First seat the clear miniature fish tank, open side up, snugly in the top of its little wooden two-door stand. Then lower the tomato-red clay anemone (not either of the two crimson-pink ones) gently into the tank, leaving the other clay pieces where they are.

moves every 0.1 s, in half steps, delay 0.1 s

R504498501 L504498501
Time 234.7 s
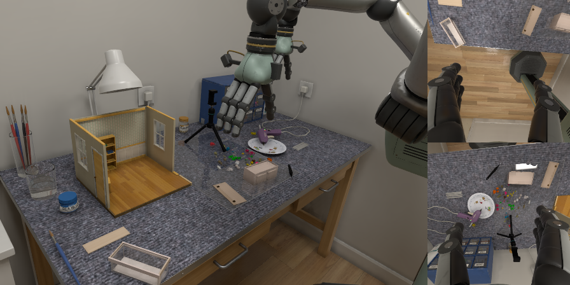C524 R564556528501600500429501430126t500425645i523574647m500574647r477574647e638487519 L525556405499600500571500570126t500576645i523426647m500426647r477426647e587474359

L502498498
L499498496502496502500
L493498491504488503500
L488498484508480503500
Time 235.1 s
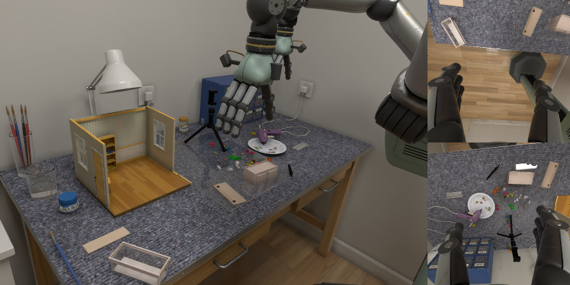C524 R564556528501600500429501430126t500425645i523574647m500574647r477574647e638487519 L524556405499600501568500573126t500576645i523426647m500426647r477426647e587474358

L481500477510472503500
L476504470514464504500
L470508466516456502500
R504500499 L469512461518450500500
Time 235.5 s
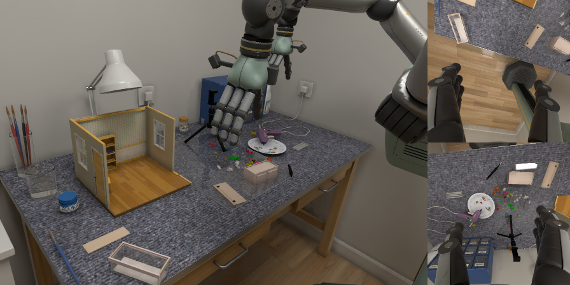C524 R564556528501600500429501430126t500425645i523574647m500574647r477574647e638487519 L518557399495599511546493588126t500576645i523426647m500426647r477426647e587480350

L465520457518444500500e489552450
L464528455521440497500e485560447
L460536454521436493500e482566451
L460546456521432491500e478572455
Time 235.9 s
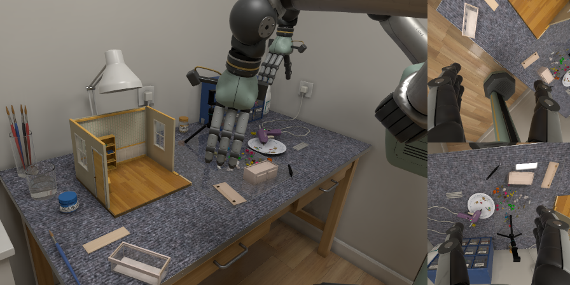C524 R564556528501600500429501430126t500425645i523574647m500574647r477574647e638487519 L509563389490597523503477597126t500576645i523426647m500426647r477426647e584493338

L461558460522430487500e476580456
L462566467521430483500e471584464
L463576475519428478500e463588473
L464584485517428476500e458590480
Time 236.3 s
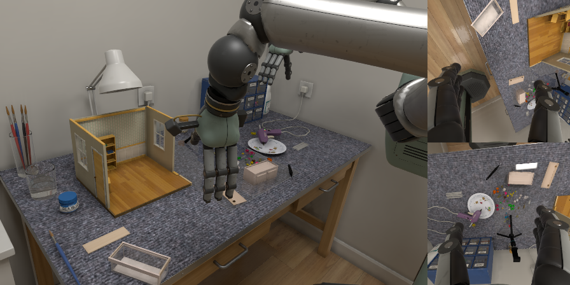C524 R564556528501600500429501430126t500425645i523574647m500574647r477574647e638488519 L500578381488593533449465579126t500576645i523426647m500426647r477426647e579512330

L464588497516430474500e455586490
L466588510512434471500e449582501
L467586520510436471500e444580513
L468582530506438471500e443570520
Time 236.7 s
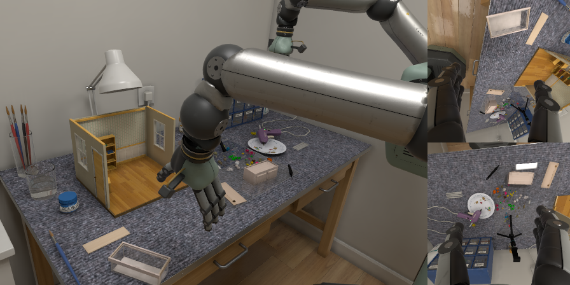C524 R564556528501600500429501430126t500425645i523574647m500574647r477574647e638487519 L491598383490592538411474538126t500576645i523426647m500426647r477426647e568530330

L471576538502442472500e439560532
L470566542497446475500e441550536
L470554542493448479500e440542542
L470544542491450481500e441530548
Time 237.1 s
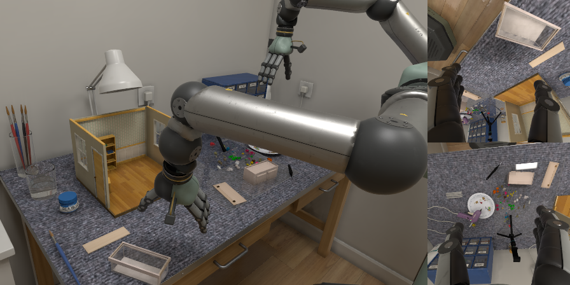C524 R564556528501600500429501430126t500425645i523574647m500574647r477574647e639487520 L483615393494594532400496492126t500576645i523426647m500426647r477426647e555542337

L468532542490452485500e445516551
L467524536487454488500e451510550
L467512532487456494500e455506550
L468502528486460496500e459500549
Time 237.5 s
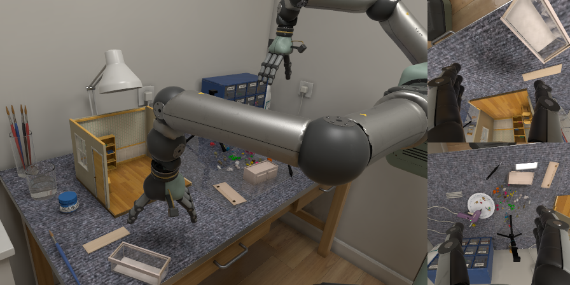C524 R564556528501600500429501430126t500425645i523574647m500574647r477574647e639487519 L475620400492597521409502459126t500576645i523426647m500426647r477426647e545544348

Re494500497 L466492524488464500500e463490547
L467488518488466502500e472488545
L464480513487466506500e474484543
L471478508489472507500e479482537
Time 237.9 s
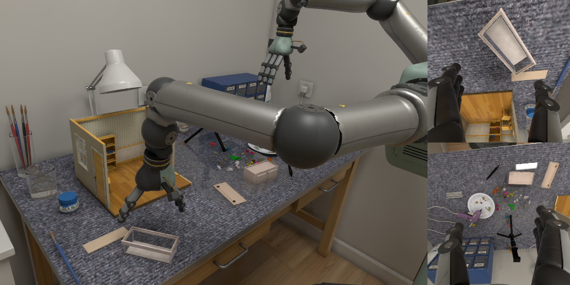C524 R564556528501600500429501430126t500425645i523574647m500574647r477574647e639487520 L468618403487599512420497440126t500576645i523426647m500426647r477426647e538542357

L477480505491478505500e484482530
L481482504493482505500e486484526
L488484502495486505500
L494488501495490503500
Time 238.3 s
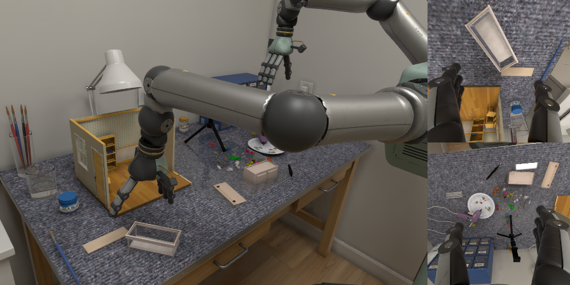C524 R564556528501600500429501430126t500425645i523574647m500574647r477574647e639487519 L463615404483598504430491429126t500576645i523426647m500426647r477426647e536539361

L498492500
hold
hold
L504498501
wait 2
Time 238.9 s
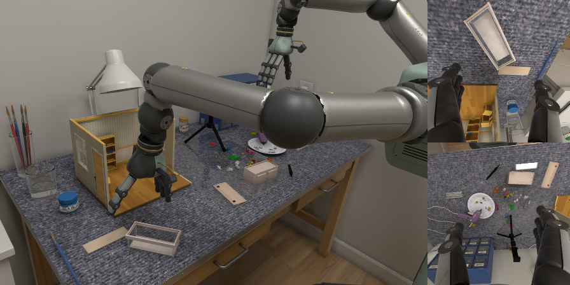C524 R564556528501600500429501430126t500425645i523574647m500574647r477574647e639487519 L463615404482598503431490428126t500576645i523426647m500426647r477426647e535538362

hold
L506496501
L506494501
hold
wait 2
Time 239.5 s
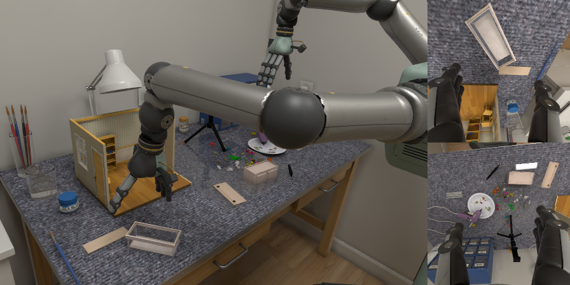C524 R564556528501600500429501430126t500425645i523574647m500574647r477574647e639487519 L463614404482598503431490428126t500576645i523426647m500426647r477426647e536538362

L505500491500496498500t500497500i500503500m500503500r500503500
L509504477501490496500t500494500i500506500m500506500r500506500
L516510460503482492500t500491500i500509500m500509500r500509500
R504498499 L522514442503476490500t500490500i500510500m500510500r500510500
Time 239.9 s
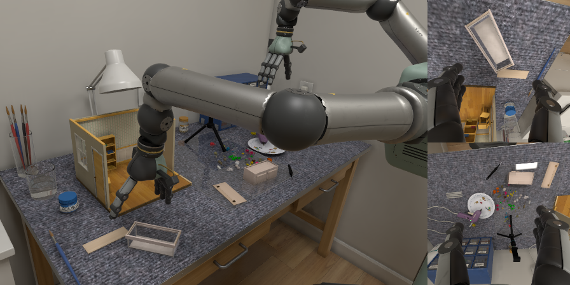C524 R564556528501600500429501430126t500425645i523574647m500574647r477574647e639487519 L465616398486599503438494422117t500568645i523434647m500434647r477434647e537539360

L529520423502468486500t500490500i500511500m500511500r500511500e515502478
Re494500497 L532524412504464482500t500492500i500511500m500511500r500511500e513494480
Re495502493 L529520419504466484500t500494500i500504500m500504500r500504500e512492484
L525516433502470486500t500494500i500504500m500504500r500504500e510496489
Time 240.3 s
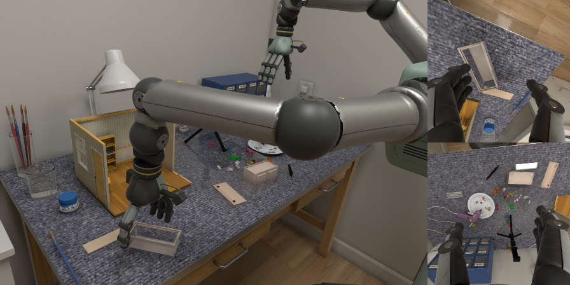C524 R564556528501600500429501430126t500425645i523574647m500574647r477574647e639487520 L471621382496600503457501410098t500560646i523444647m500444647r477444647e540540354

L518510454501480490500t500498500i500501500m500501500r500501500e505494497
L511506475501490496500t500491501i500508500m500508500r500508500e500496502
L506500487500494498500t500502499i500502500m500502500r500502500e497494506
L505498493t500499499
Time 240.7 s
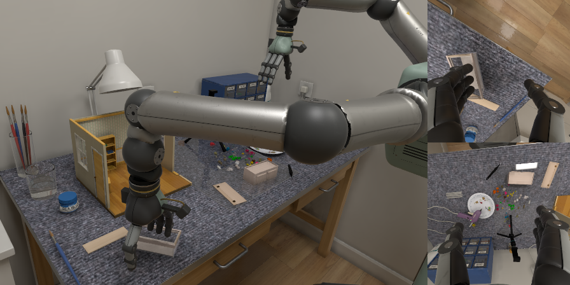C524 R564556528501600500429501430126t500425645i523574647m500574647r477574647e639487519 L473623375501600504467504406088t500555646i523449647m500449647r477449647e541539353

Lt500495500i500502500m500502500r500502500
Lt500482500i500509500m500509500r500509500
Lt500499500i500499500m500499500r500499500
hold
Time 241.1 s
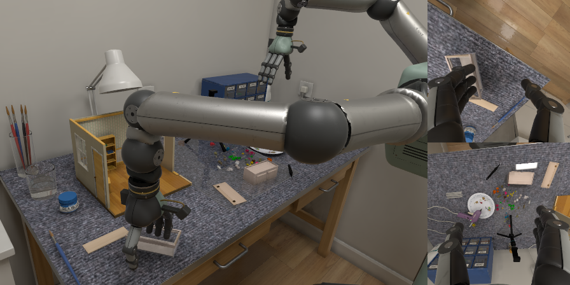C524 R564556528501600500429501430126t500425645i523574647m500574647r477574647e639487519 L473623375501600504467504406079t500548646i523451647m500451647r477451647e541539353

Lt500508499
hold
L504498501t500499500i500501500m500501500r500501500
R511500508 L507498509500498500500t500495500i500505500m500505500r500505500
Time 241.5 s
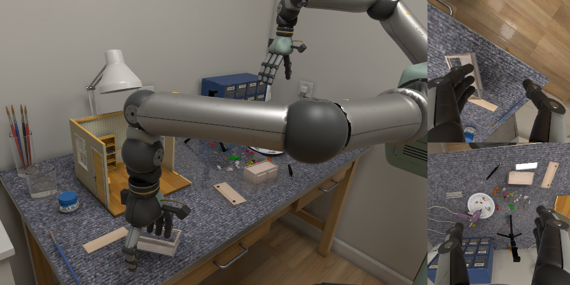C524 R564556528501600500429501430126t500425645i523574647m500574647r477574647e639487519 L473623375501600504467504406088t500554645i523448647m500448647r477448647e541539353

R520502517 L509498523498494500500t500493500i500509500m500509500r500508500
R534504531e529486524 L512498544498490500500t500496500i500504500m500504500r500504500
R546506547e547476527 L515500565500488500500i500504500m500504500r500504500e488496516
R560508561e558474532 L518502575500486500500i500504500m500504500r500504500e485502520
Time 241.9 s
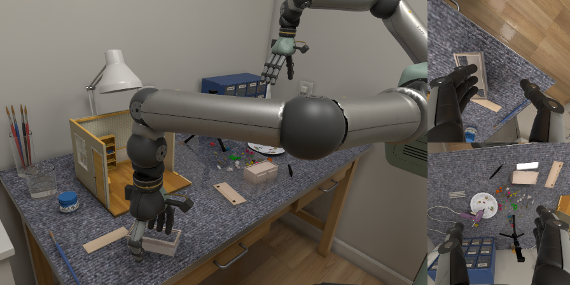C524 R570557534501600500429501430126t500425645i523574647m500574647r477574647e646483525 L474624384501600504474504404077t500549645i523454647m500454647r477454647e540538354

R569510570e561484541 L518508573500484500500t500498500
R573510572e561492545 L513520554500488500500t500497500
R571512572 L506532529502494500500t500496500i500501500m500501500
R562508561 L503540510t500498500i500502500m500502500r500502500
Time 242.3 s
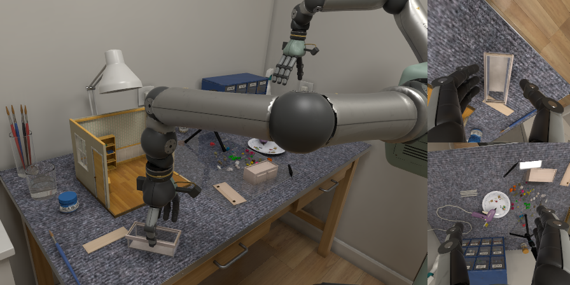C524 R585560550501600500429500430126t500425645i523574647m500574647r477574647e660481535 L477628396501600503482503402072t500547645i523457647m500457647r477457647e537538358

R552506549 L502542502t500491499i500506499m500506499r500506499
R536504533 L502534498t500499500i500500499m500500499r500500499
R523504521 L502524498t500499500i500498500m500498500r500499500e495512505
R513502510 L502512498
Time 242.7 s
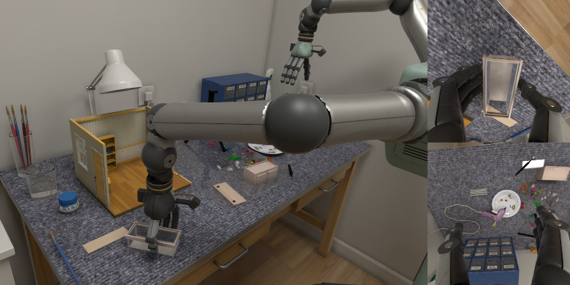C524 R593561558501600500429501430126t500425645i523574647m500574647r477574647e667481539 L477636397501600504482504402066t500543645i523459646m500459646r477459646e537540360

hold
hold
L504496501
hold
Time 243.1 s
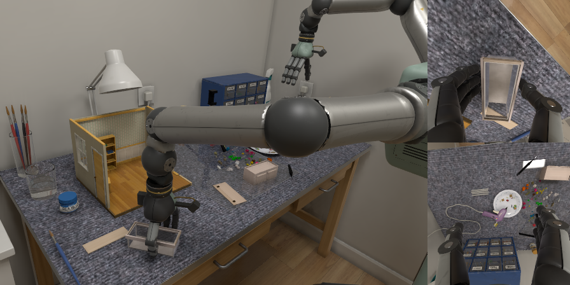C524 R593561559501600500429501430126t500425645i523574647m500574647r477574647e667481539 L477637396501600504482504402068t500544645i523458647m500458647r477458647e537541359

hold
R504498499
R506498499
hold
R504498501
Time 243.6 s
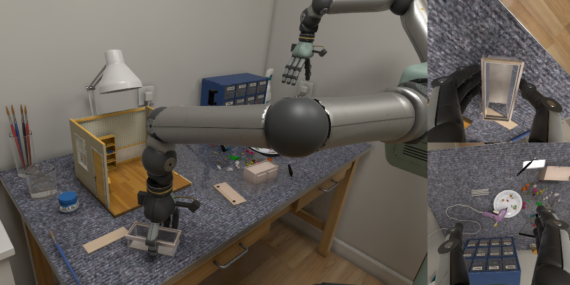C524 R593561559501600500429501430126t500425645i523574647m500574647r477574647e667481540 L477637396501600504482504402068t500544645i523458647m500458647r477458647e537541359

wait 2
Lt500497500i500503500m500503500r500503500
Lt500495500i500505500m500505500r500505500
Lr500505500
Lt500495500i500505500m500505500r500505500
Lt500495500i500505500m500505500r500505500
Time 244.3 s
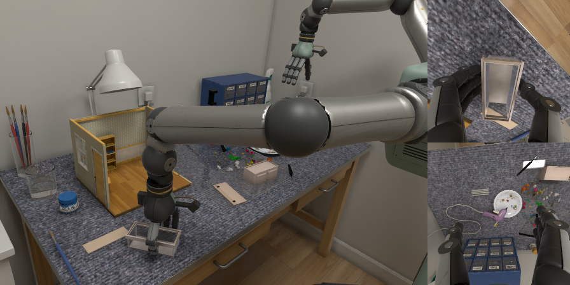C524 R593561559501600500429501430126t500425645i523574647m500574647r477574647e667481540 L477637396501600504482504402060t500540645i523462647m500462647r477462647e537541359

Lt500495500i500505500m500505500r500505500
Lt500495500i500505500m500505500r500505500
Lt500495500i500505500m500505500r500505500
Lt500495500i500505500m500505500r500505500
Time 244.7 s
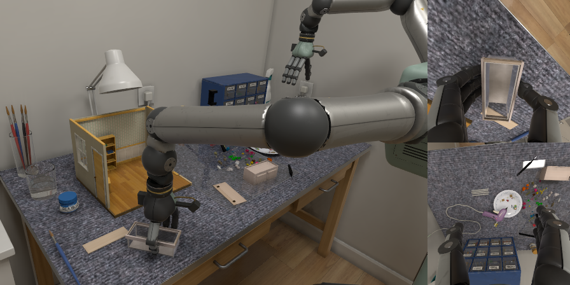C524 R593561559501600500429501430126t500425645i523574647m500574647r477574647e667481539 L477637396501600504482504402050t500535645i523467647m500467647r477467647e537541359

Lt500495500i500505500m500505500r500505500
Lt500499500i500501500m500501500r500501500
Lt500494498i500502499m500502499r500502499
Lt500489497i500505499m500505499r500505499
Lt500485496i500507498m500507498r500507498
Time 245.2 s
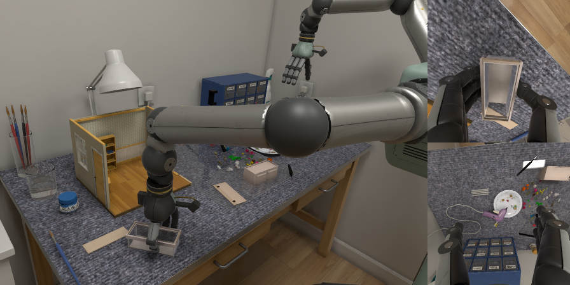C524 R593561559501600500429501430126t500425645i523574647m500574647r477574647e667481540 L477637396501600504482504402045t500533645i523469647m500469647r477470647e537541359

hold
Li500508498m500508498r500508498
Lm500507499
Li500507499r500507499
hold
L502490500
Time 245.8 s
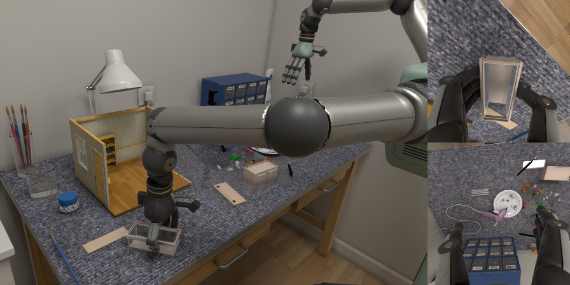C524 R593561559501600500429501430126t500425645i523574647m500574647r477574647e667481540 L477637396501600504482504402044t500532645i523470646m500470647r477470646e537541359

L502480500
L509468507500506500500
L523456523500516500500
L538456544500528500500
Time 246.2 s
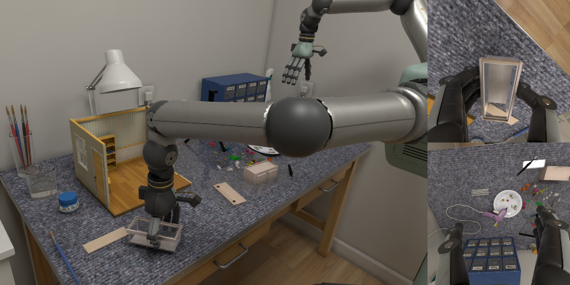C524 R593561559501600500429501430126t500425645i523574647m500574647r477574647e667481540 L480630400501600504474504404044t500532645i523470646m500470647r477470647e538540358

L554470562498542500500
L562482575498552500500
L566486578500554498500
L566484578500554498500
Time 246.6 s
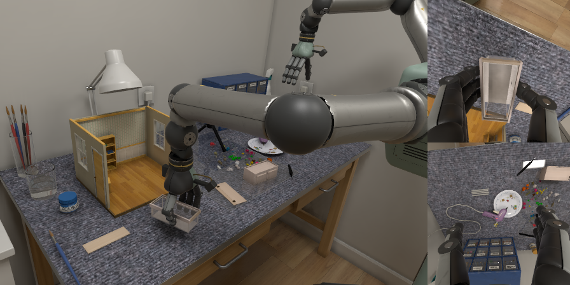C524 R593561559501600500429501430126t500425645i523574647m500574647r477574647e667481539 L491626414502600503443503418044t500532645i523470646m500470647r477470647e537539360

L566484576500552498500e483480534
L566484576500552498500e483472538
L566484578500554498500
L566484580500554498500
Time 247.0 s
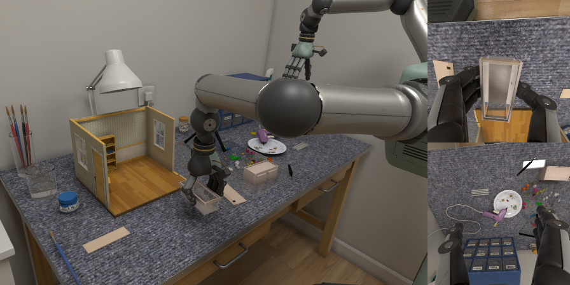C524 R593561559501600500429501430126t500425645i523574647m500574647r477574647e667481539 L507623434504600500413504451044t500532645i523470646m500470647r477470647e533534368

L566486578502552498500
L566484578502554498500
L566486578500554498500
L566486578500552498500e485468581
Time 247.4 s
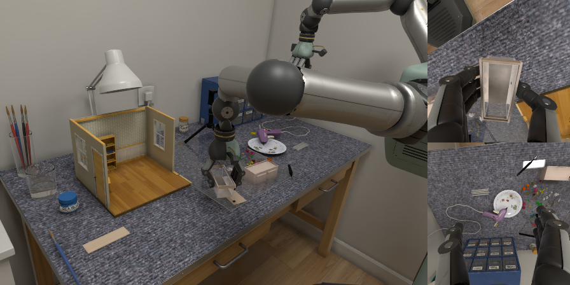C524 R593561559501600500429501430126t500425645i523574647m500574647r477574647e667481539 L519621449505600499401505485044t500532645i523470646m500470647r477470647e529529381

L566488578500554500500
L566490578500554500500
L568494578500552498500
L566496578500552498500
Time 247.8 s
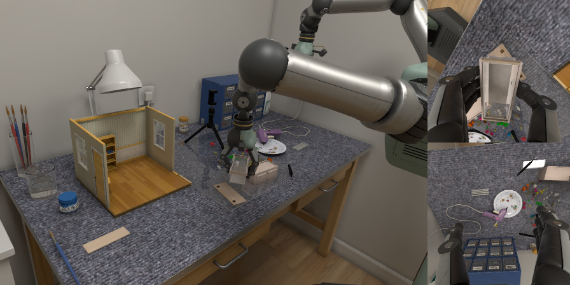C524 R593561559501600500429501430126t500425645i523574647m500574647r477574647e667481539 L533619466504600497404505526044t500532645i523470646m500470647r477470647e527523400

L566496578502554498500e507482596
L566498576502552498500e513482595
L563498573500550500500
L554502562500544500500
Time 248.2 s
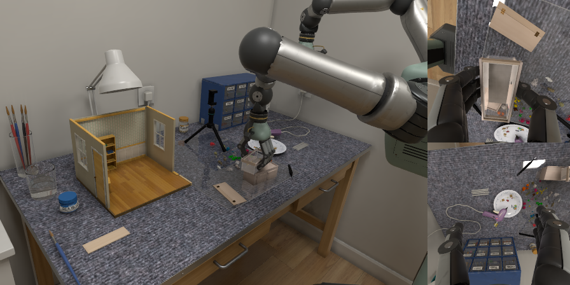C524 R593561559501600500429501430126t500425645i523574647m500574647r477574647e667481539 L547619483503600495422506562044t500532645i523470646m500470647r477470647e530520421

L546506551502536500500
L533510537502526498500
L521508525500518498500
L514504514500510500500
